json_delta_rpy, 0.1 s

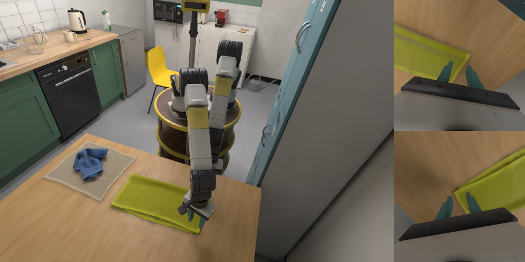R 695 -347 82, 0 0 -100, -86 -51 0, 39. L 567 -233 85, 22 -14 -96, 53 85 0, 39. Camera 1045 -583 873, -68 39 -62, 44 90 8

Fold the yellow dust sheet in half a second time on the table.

{"right": {"position": {"x": -0.3, "y": 0.2, "z": -1.0}}, "left": {"position": {"x": -0.2, "y": 2.2, "z": -8.3}, "rotation": {"roll": 0.2, "pitch": 0.2, "yaw": 0.0}}}
